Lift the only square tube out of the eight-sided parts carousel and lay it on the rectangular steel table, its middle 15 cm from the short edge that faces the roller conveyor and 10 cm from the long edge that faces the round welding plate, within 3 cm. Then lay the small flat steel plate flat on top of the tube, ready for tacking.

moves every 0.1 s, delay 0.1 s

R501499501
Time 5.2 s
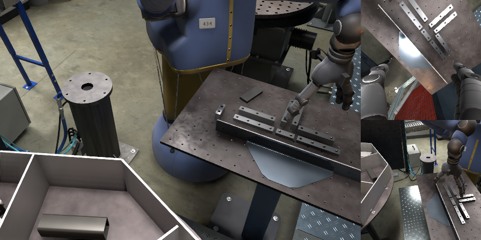C545 R601666428500600500594500533152t500408677i515590678m485590678e494575447

hold
R500499502
R500499502
Re501500497
hold
Re501498496
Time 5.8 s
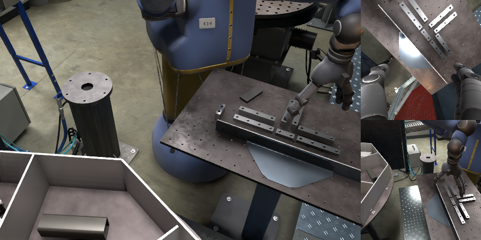C545 R601666428500600500594500533152t500408677i515590678m485590678e494575447

hold
Re500498495
Re500498495
Re500496495
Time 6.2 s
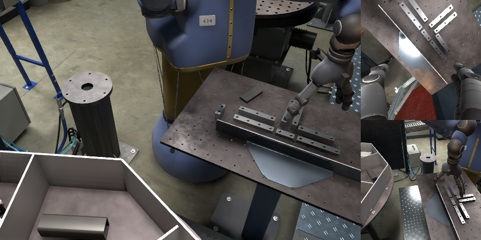C545 R601666428500600500594500533152t500408677i515590678m485590678e494574446

Re501497494
Re501496494
Re500496494
Re500496494
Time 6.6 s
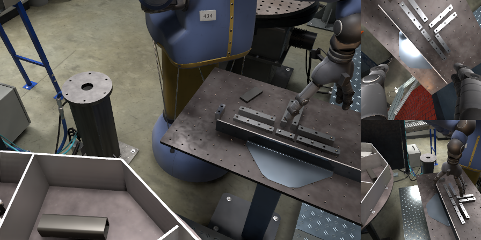C545 R601666428500600500594500533152t500408677i515590678m485590678e494571444

Re501495494
Re501494494
Re501494493
R501500501e501494493
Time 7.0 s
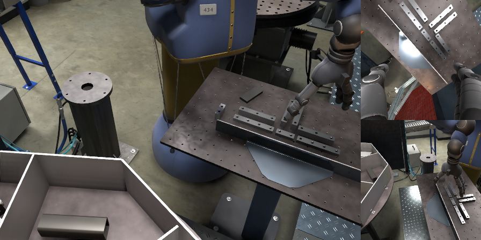C545 R601666428500600500594500533152t500408677i515590678m485590678e494568442

Re501494493
Re501494493
Re501493493
R500499502e501493493
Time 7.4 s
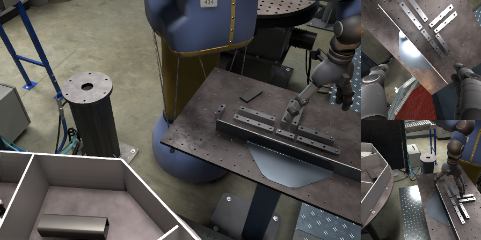C545 R601666428500600500594500533152t500408677i515590678m485590678e495564439

Re501493493
Re501493493
Re502493493
Re502493494
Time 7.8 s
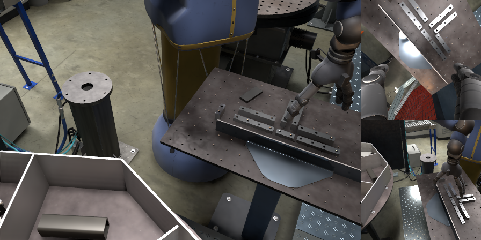C545 R601666428500600500594500533152t500408677i515590678m485590678e495560437

Re502494494
Re502494494
Re502493494
Re502493494
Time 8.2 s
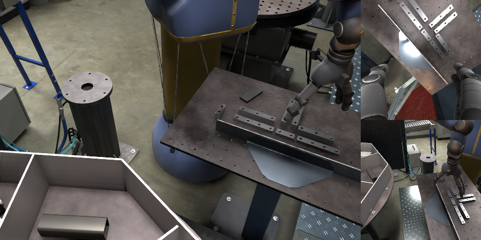C545 R601666428500600500594500533152t500408677i515590678m485590678e496556435

Re502493494
Re502493495
Re502494495
Re502495495
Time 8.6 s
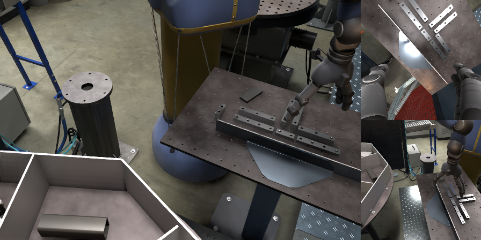C545 R601666428500600500594500533152t500408677i515590678m485590678e497552433

Re502494495
R501498502e503493495
Re503493496
Re502494496
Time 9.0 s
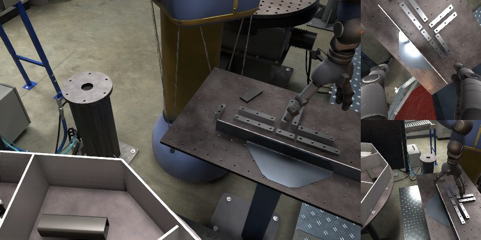C545 R601666428500600500594500533152t500408677i515590678m485590678e498548431

Re502495496
Re502495496
Re502495496
Re503494497
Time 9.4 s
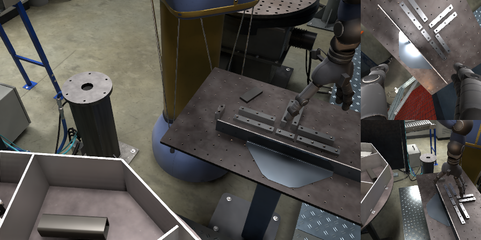C545 R601666428500600500594500533152t500408677i515590678m485590678e499545429

Re503495497
Re502495497
Re502494497
Re503495497
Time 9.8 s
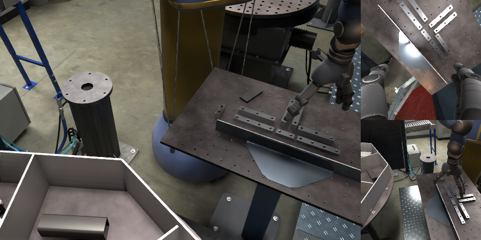C545 R601666428500600500594500533152t500408677i515590678m485590678e501542428

Re503495497
R501498502e503494498
Re503495498
Re502497498
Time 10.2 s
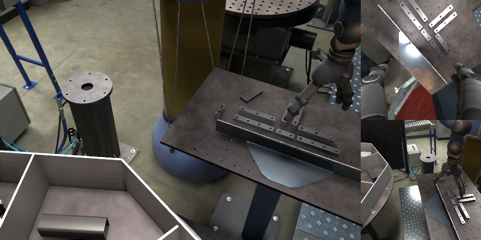C545 R601666428500600500594500533152t500408677i515590678m485590678e502538427

Re502497498
Re502497499
Re502497499
Re501499499
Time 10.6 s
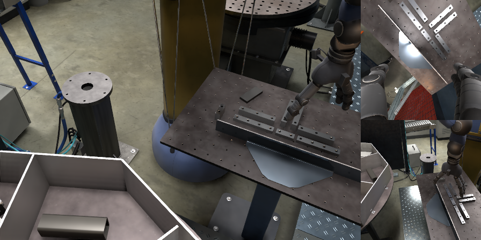C545 R601666428500600500594500533152t500408677i515590678m485590678e503536427

Re501499499
Re501500499
Re501499499
hold
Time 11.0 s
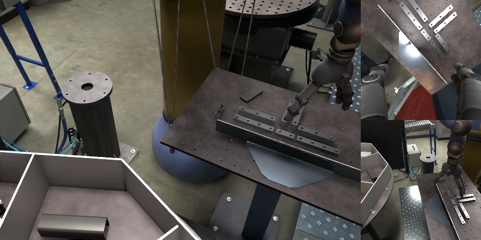C545 R601666428500600500594500533152t500408677i515590678m485590678e504535427

R500498502
R500498502e501500500
Re502499500
hold
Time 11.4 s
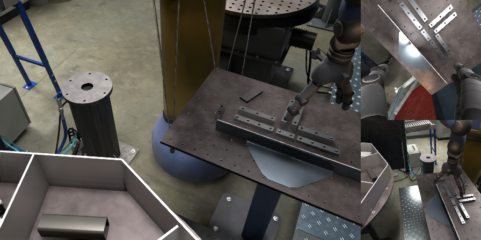C545 R601666428500600500594500533152t500408677i515590678m485590678e504534426

hold
hold
hold
R499500507500497500500t500507500i500493500m500493500
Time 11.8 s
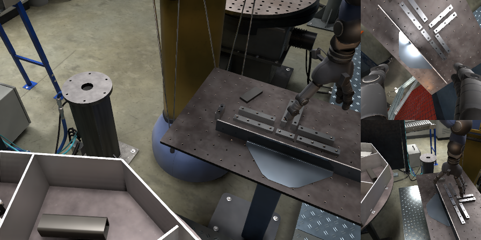C545 R601666428500600500594500533152t500408677i515590678m485590678e504533426

R496503514500493500500t500512500i500488500m500488500
R493507523500488500500t500511500i500489500m500489500
R492510530500483500500t500509499i500490499m500490499
R491511533500481500500t500507499i500489499m500489499
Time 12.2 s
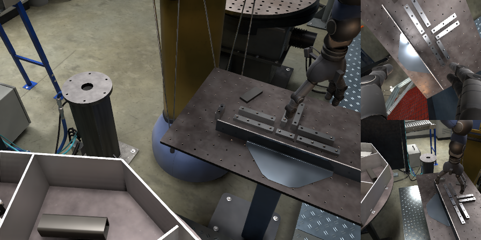C545 R599668435500600500589500546135t500420677i515578679m485578679e503534426

R491512534500481500500t500506500i500489500m500489500e502503500
R491512534500482500500t500506500i500488500m500488500e502501500
R491511534500482500500t500507500i500488500m500488500
R490511534500482500500t500508500i500488500m500488500
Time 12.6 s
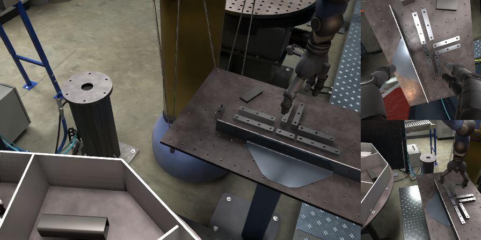C545 R595674449500600499572500569112t500429677i515563678m485563678e504534426

R490512533500481500500t500508500i500488500m500488500
R490512534500481500500t500509500i500488500m500488500
R490511534500482500500t500509500i500488500m500488500e508505501
R491511534501482500500t500510500i500490500m500490500e508504501
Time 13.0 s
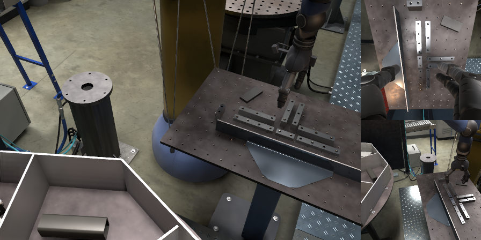C545 R590680464501600499550500587087t500439677i515549678m485549678e506537426

R491511534501481501500t500510500i500495500m500495500
R490512533500481501500t500510500i500497500m500497500
R490511533500482500500t500511500
R490512534500482500500t500504499i500495499m500495499e512508502
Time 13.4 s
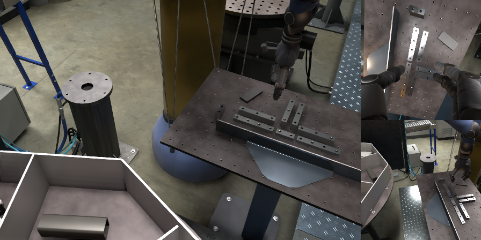C545 R585685478500600499524501597068t500451677i515542678m485542678e512539428

R490512534500482500500t500502500i500499500m500499500
R491512534500481500500t500504500i500497500m500497500
R491511534500481500500t500512498i500493499m500493499
R490512533500482500500t500502500i500499500m500499500e516512504
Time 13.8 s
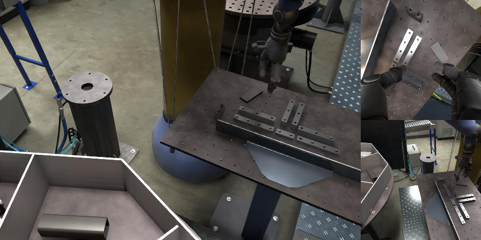C545 R581691492500600499495501600059t500457676i515539678m485539678e519543429

R490514533501482500500i500503500m500503500e517513505
R492516530501481500500i500505501m500505501
R493518526500481500500
R494520521500482500500
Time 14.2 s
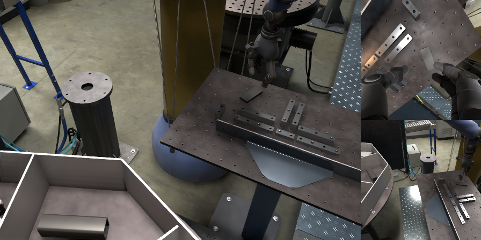C545 R577698505500600500467500595059t500458676i515540678m485540678e527549432

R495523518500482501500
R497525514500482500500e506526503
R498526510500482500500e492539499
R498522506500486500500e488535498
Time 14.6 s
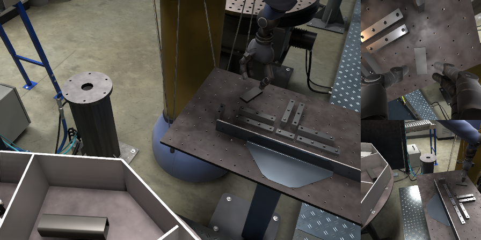C545 R575709512500600500443500582060t500458676i515540678m485540678e533559434

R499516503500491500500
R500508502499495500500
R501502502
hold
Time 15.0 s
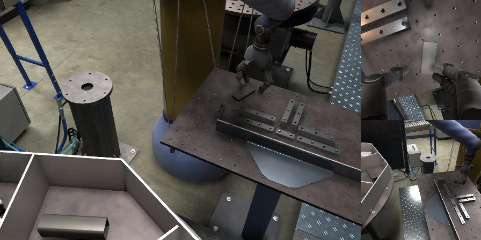C545 R574715513500600500433500574060t500458676i515540678m485540678e531569434

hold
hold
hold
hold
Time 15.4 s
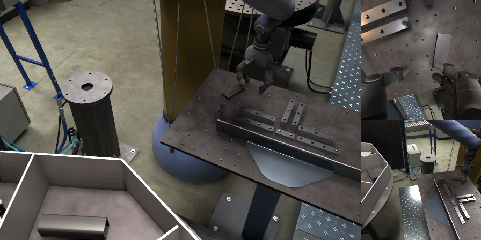C545 R574715512500600500433500574060t500458676i515540678m485540678e532569434

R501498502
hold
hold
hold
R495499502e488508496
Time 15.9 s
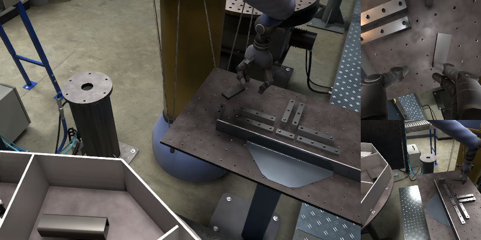C545 R574714513500600500433500574060t500458676i515540678m485540678e532569434

R487500503e478515493
R475501505500501500500e467520490
R467502507500502500500
R466504506500503500500e465518492
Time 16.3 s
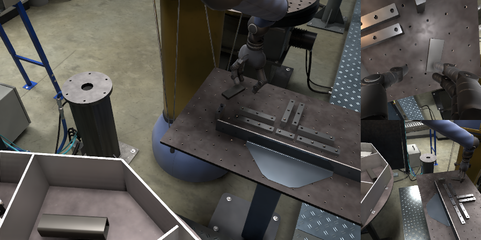C545 R566715514500600500434500575060t500458676i515540678m485540678e524574432

R472506506e459529494
R482511505500501500500e467528497
R492515503
R499515501
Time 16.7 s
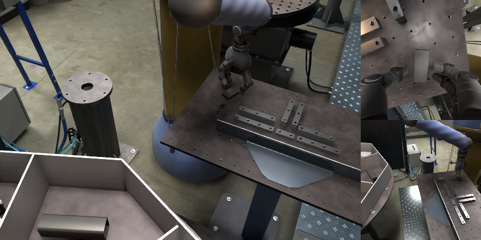C545 R556719516500600500436500577060t500458676i515540678m485540678e510585430

R501512501
R501507501
hold
R500500501t500504500i500496500m500496500
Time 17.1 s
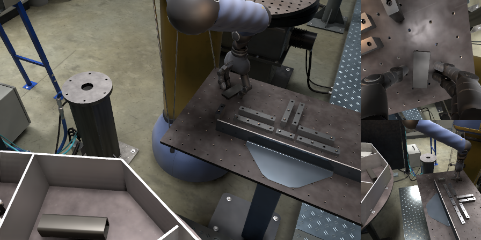C545 R556723516500600500436500577060t500458676i515540678m485540678e509589431

Rt500511500i500489500m500489500
Rt500505499i500496499m500496499
Rt500514497i500489498m500489498
Rt500521494i500483496m500483496
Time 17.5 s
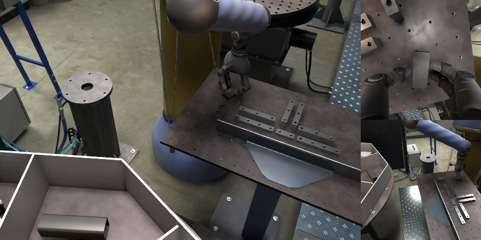C545 R556723515500600500436500577046t500465676i515534678m485533678e509589431

Rt500521494i500483496m500483496
Rt500516495i500486497m500486497
Rt500512497i500489498m500489498
Rt500510497i500491498m500491498
Rt500509498i500493499m500493499
Rt500507499i500494499m500494499
Rt500506499i500495499m500495499
Rt500504499i500496499m500496499
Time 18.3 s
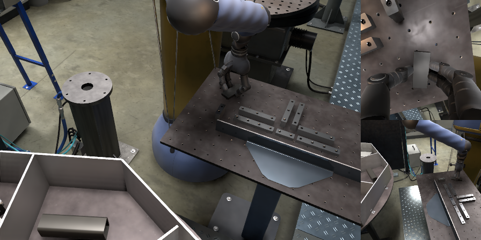C545 R556723516500600500436500577035t500471676i515529678m485529678e509589431

R502500501t500502500i500498500m500498500
R506500499500499500500t500501500i500499500m500499500
R512500497500498500500
R520500493500496500500t500500499i500499500
R527500490500494500500t500499500m500499500
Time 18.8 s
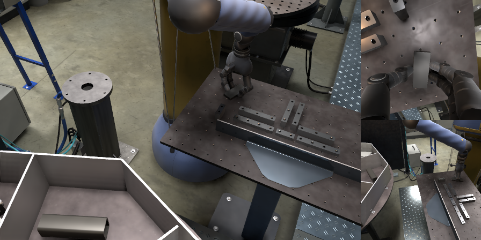C545 R559723514500600500434500575037t500470676i515530678m485530678e510588431

R531500489500494500500
R531500489499494500500t500503499i500497499m500497499
R530499489499494499500t500505499i500495499m500495499
R530499489500494499500e513492502
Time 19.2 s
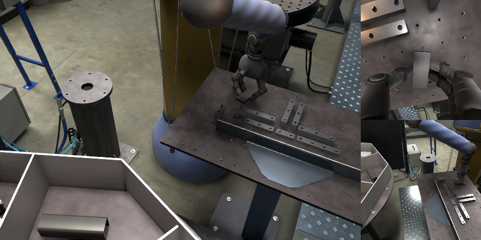C545 R571723509499600500427500569037t500470676i515530678m485529678e516586432

R530499489500494500500t500505499
R529499490500495500500t500505499i500495499m500495499
R522499492500496499500t500504499i500496499m500496499
R515499495499497499500t500503499i500497499m500497499
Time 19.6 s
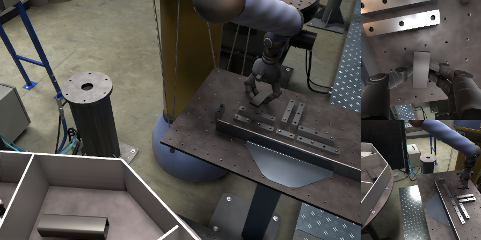C545 R583723504499600501422499563036t500471676i515529678m485529678e523583434

R508499498t500501500i500499500m500499500
Rt500499500i500501500m500501500
Rt500498500i500502500m500502500
R500500501500500500500t500496500i500503500m500503500
Rt500496500i500504500m500504500
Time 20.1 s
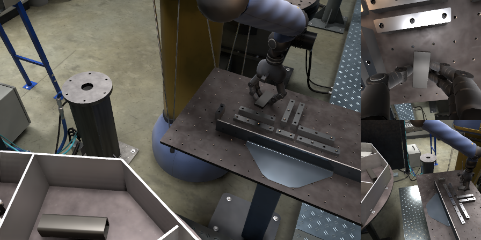C545 R586723503500600500421500561039t500469676i515531678m485530678e525583434

Rt500491500i500510500m500511500
Ri500511500m500512500
Ri500511500m500511500
Rt500497500m500508500
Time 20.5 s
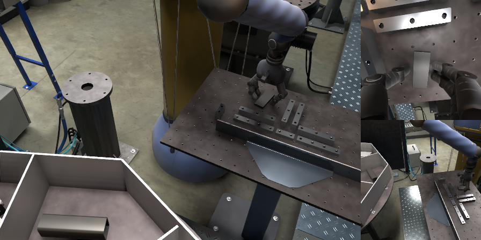C545 R586723503500600500421500561052t500462676i515536678m485536678e525583434

R501499501i500505500
Rt500499501i500503501
Ri500499501m500498501
Ri500496500m500495500
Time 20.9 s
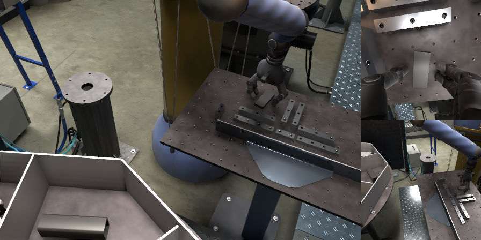C545 R586723503500600500421500561065t500458676i515545678m485546678e525583434

Ri500495500m500495500
R500499501t500494500i500502500m500503500
R500493501t500489500i500509500m500508500
R500485500500502500500m500508500
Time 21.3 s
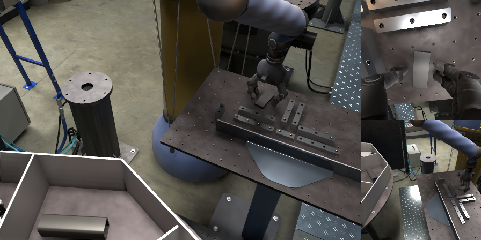C545 R586723503500600500421500561066t500455677i515544678m485544678e525583434

R498472498500504500500t500495500i500505500
R493462496500505500500e489470491
R483463486500506500500
R472470475500507501500
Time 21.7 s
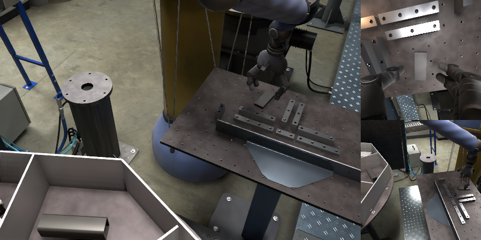C545 R584710501501600500425501566080t500448677i515550678m485550678e522574432

R465478468500507501500
R463481466500506500500
R462483467500506500500e443479490
R463483467500507501500e445476492
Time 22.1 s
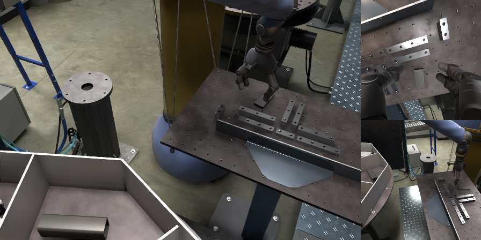C545 R569701487501600500432501573080t500448677i515550678m485550678e502564425

R463483467500507501500
R463482466500506501500
R462482467500506501500
R463482466500506500500e442481504
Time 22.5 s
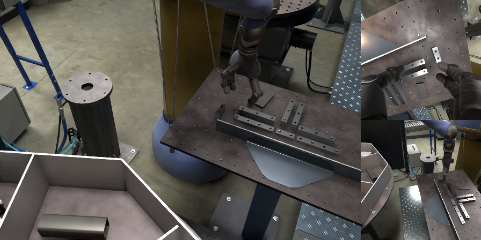C545 R554694474500600500438500579080t500448677i515550678m485550678e477554423

R463483467500506500500e443479507
R463482466500507501500
R462483467500507501500
R462483467500506501500
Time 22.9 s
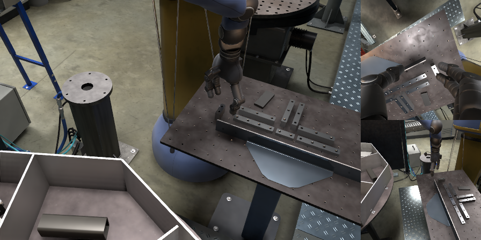C545 R535686457500600500447500585080t500448677i515550678m485550678e452545425

R462484466499506500500
R463485466499507500500e447496519
R462485466500507501500e446505521
R462486466500506501500e453504521
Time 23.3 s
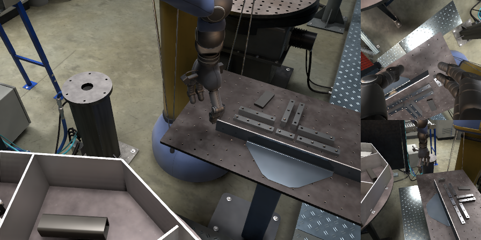C545 R519680441501600500456500590080t500448677i515550678m485550678e428541432

R462488465500506501500e460497520
R461488465499507501500e464495520
R461489465499507501500e465496520
R461490466499507500500e468498520
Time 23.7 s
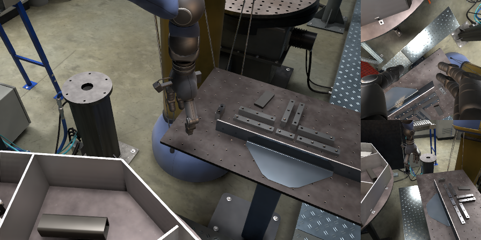C545 R504675428500600501464500593080t500448677i515550678m485550678e409540441

R461492466499506500500e474499518
R461492465500506501500
R462493465500507501500
R462494465499507501500
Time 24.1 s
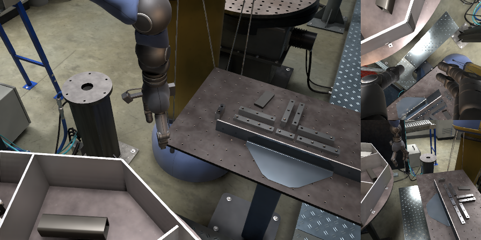C545 R484672410501600501474499597080t500448677i515550678m485550678e397539449

R461495465499506501500e487500510
R461495465499506500500e489499509
R461497465499507500500e491503507
R460499466499507501500e495503504
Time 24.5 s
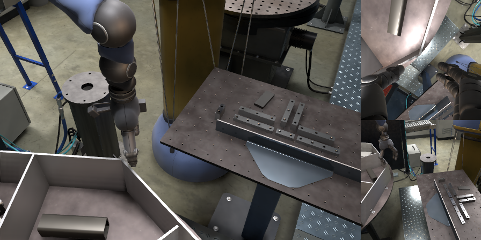C545 R467670394501600501484499599080t500448677i515550678m485550678e390539454

R460499465499506501500
R461500465499506501500
R462503466499507501500
R463508467499507501500
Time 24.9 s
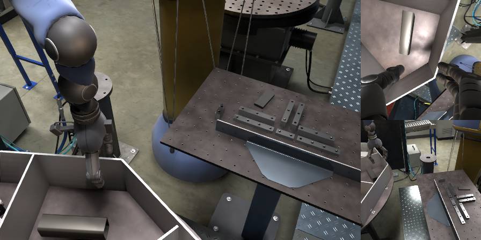C545 R449671378501600501493499600080t500448677i515550678m485550678e388540456

R464516468499508500500e511510490
R468524471499508500500
R475530478
R482534484
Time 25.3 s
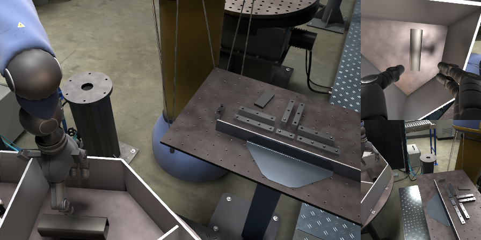C545 R434680364501600501504499600080t500448677i515550678m485550678e392544453

R489537490e513529490
R494537495e510532491
R497529499
R500517501
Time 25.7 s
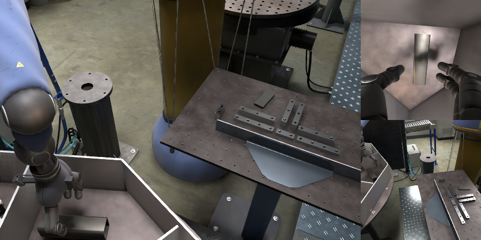C545 R429696359500600501505499600080t500448677i515550678m485550678e396554449

R502507502
hold
hold
hold
